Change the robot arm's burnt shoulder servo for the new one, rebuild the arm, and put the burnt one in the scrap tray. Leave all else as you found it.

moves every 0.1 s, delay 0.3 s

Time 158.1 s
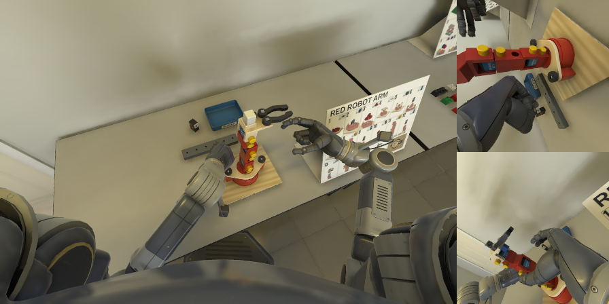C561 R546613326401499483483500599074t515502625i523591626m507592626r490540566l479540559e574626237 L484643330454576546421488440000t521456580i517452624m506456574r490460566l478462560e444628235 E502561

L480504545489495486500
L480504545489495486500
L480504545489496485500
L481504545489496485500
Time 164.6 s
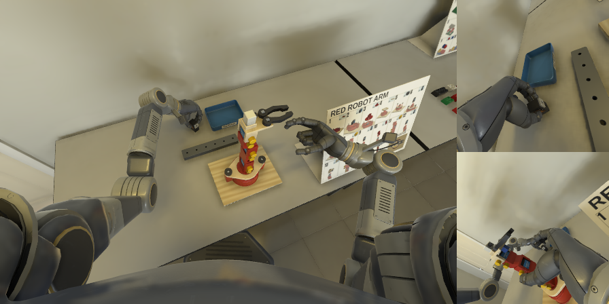C561 R546612325401499483483500599074t515502625i523591626m507592626r490540566l479539560e574626237 L462665380501600500432501427022t515474624i524436625m506436625r490460566l479461559e441619286 E502561

L500499499t502481494i499507497m500507496r500500497l500500497
L500497500t502480494i499509497m499509496r500500497
L500492500i499510497m499510496r500500497l501500497
L502486500500499500500r500500497
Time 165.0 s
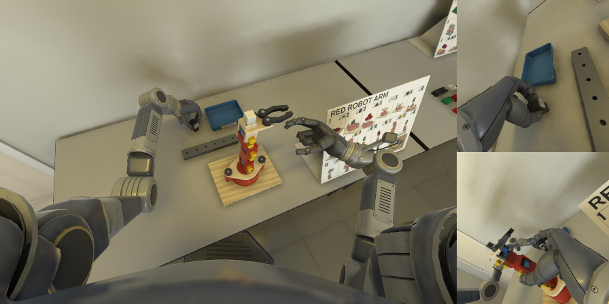C561 R546612325401499483483500599074t515502625i523591626m507592626r490540566l479539560e574626237 L462665380501600500432501427019t515472624i524438625m506437625r490460564l479461558e441619286 E502561

L508479502500498499500i498510497r500500497l501499498
L515474505500497499500r500500497l500500498
L525473509500494499500
L534476513500492499500r500499498l500500498
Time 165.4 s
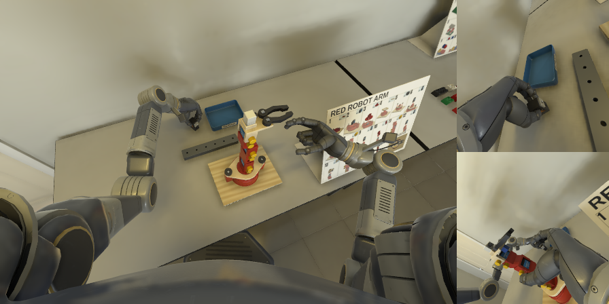C561 R546612325401499483483500599074t515502625i523591626m507592626r490540566l479539560e574626237 L464660380502600500433501426019t515472624i524438625m506438625r490460560l479460555e442618287 E502561

L541483518500491500500
L544490521500490501500
L541496521500490501500r500499498l500499499
L535501518500492500500
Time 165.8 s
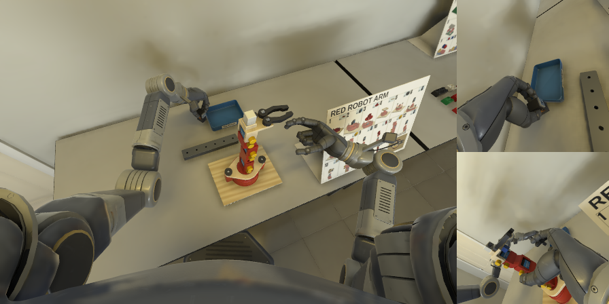C561 R546612325401499483483500599074t515502625i523591626m507592626r490540566l479539560e574626237 L476650385503600500440502420019t515472624i523438625m506438625r490460558l479460553e446615293 E502561

L524503513501495500500
L514503508501497501500r499498499l500499499
L506501503
L502500500501499500500
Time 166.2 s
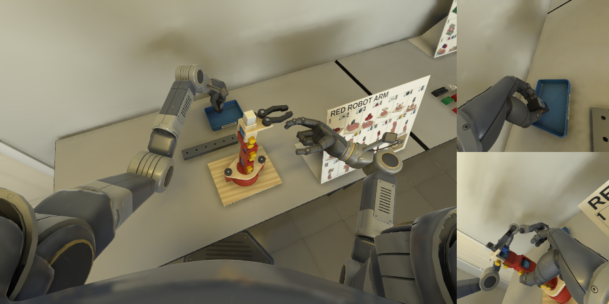C561 R546612325401499483483500599074t515502625i523591626m507592626r490540566l479539560e574626237 L493650394502600499451500413019t515472624i523438625m506438625r490458556l478459551e454608300 E502561

hold
hold
hold
hold
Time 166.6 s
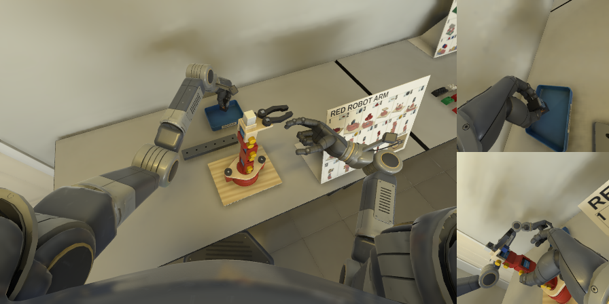C561 R546612325401499483483500599074t515502625i523591626m507592626r490540566l479539560e574626237 L495651396501600500453501411019t515472624i523438625m506438625r490457556l478458551e455607301 E502561

L498499499
hold
hold
L499499499
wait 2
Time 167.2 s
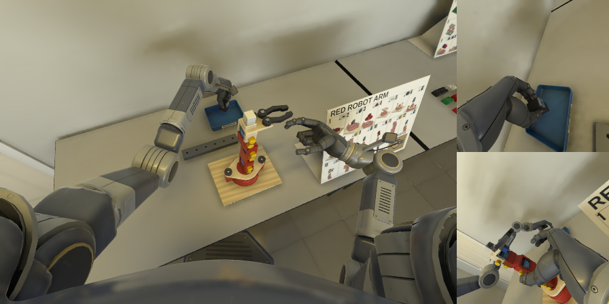C561 R546612325401499483483500599074t515502625i523591626m507592626r490540566l479539560e574626237 L495651396501600500453501411019t515472624i523438625m506438625r490457556l478458551e455607301 E502561

L499502499
L500507499
L500514499
L500519499
L500521498501501500500t501481494m500508497
L500520498
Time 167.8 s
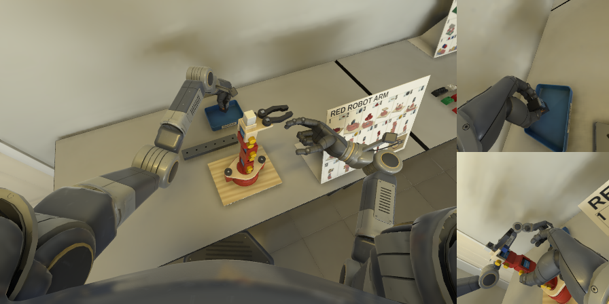C561 R546612325401499483483500599074t515502625i523591626m507592626r490540566l479539560e574626237 L495655396501600500453501411019t515472624i523438625m506438625r490457556l478458551e455608300 E502561

L500515499
L500508500
L500504499
L499502499
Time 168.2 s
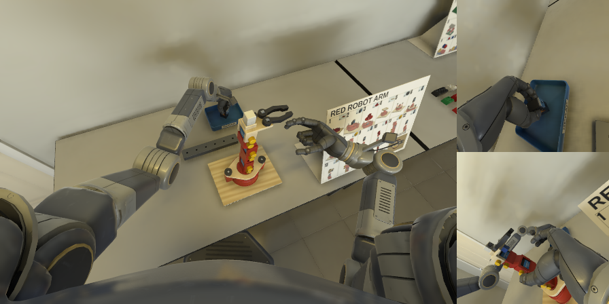C561 R546612325401499483483500599074t515502625i523591626m507592626r490540566l479539560e574626237 L495663396501600501453501412019t515472624i523438625m506438625r490457556l478458551e456608300 E502561

hold
hold
Lt500490498i499505499m500505498
Lt499500500i500501500m500501500
Lt500501500i500499500m500498500
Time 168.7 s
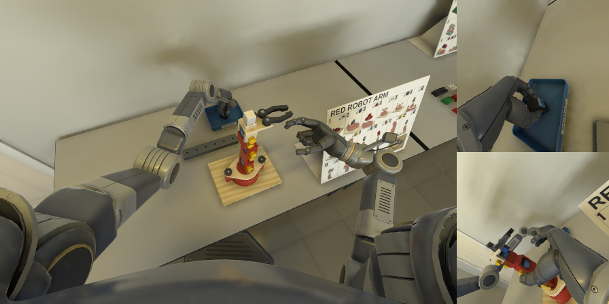C561 R546612325401499483483500599074t515502625i523591626m507592626r490540566l479539560e574626237 L495664396501600501453501412019t515472624i523438625m506438625r490457556l478458551e456608300 E502561

Lt500502500i500497500m500497500
Lt500503500i500496500m500496500
Lt500507500i500491500m500491500r500501502l500501501
Lt500509500i500489500m500489500r501504504l501502505
Lt501506500r500501505l500501504
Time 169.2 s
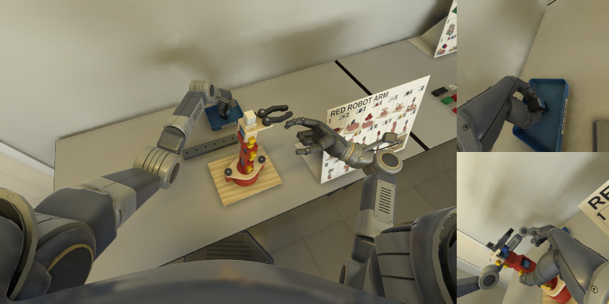C561 R546612325401499483483500599074t515502625i523591626m507592626r490540566l479539560e574626237 L495665396501600501453501412027t514476624i523434625m506434625r490457556l478458551e456608300 E502561

Lr500501503l501502504
Li500498500r500499504l501501504
Lr500499504l501501504
Lr500499503
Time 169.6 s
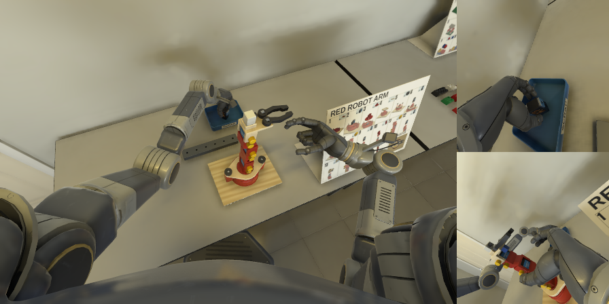C561 R546612325401499483483500599074t515502625i523591626m507592626r490540566l479539560e574626237 L495664396501600501453501412044t515483624i523424625m506424625r490459561l478461556e456608300 E502561

L500498499r500500502
L500496499l500500501
L499492499r500501501
L499487499
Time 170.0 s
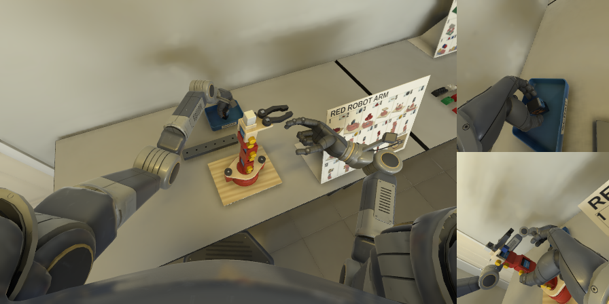C561 R546612325401499483483500599074t515502625i523591626m507592626r490540566l479539560e574626237 L495664396501600501453501412044t515483624i523423625m506424625r490459565l479461559e456608300 E502561

L499482498r500501501
L500476497
L501471495
L502466492
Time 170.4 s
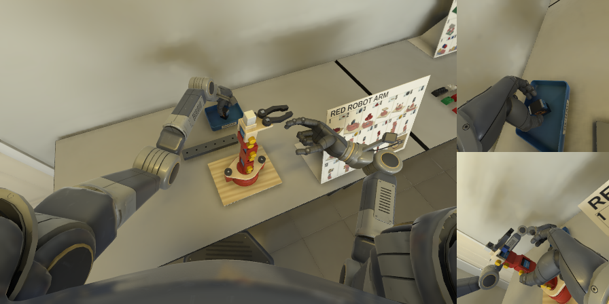C561 R546612325401499483483500599074t515502625i523591626m507592626r490540566l479539560e574626237 L495659396501600501453501412044t515483624i523423625m506424625r490460566l479461560e456608300 E502561

L503463489
L504460486
L505460486
L505464487
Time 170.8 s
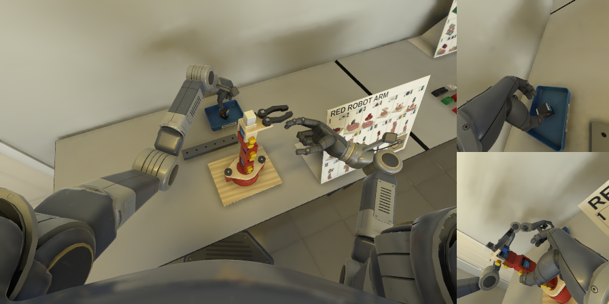C561 R546612325401499483483500599074t515502625i523591626m507592626r490540566l479539560e574626237 L497643392501600501453502412044t515483624i523423625m506424625r490460566l479461560e455609299 E502561

L503472490
L502481493
L501489495
L500495497
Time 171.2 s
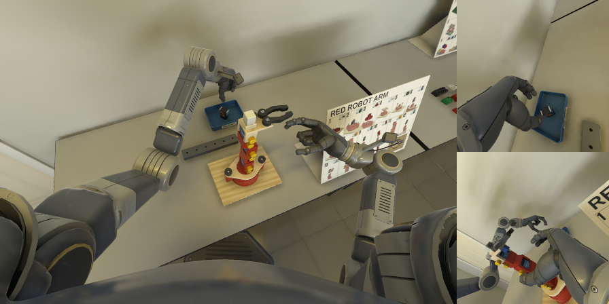C561 R546612325401499483483500599074t515502625i523591626m507592626r490540566l479539560e574626237 L499630388501600501453502412044t515483624i523423625m506424625r490460566l479461560e456609299 E502561

hold
hold
hold
hold
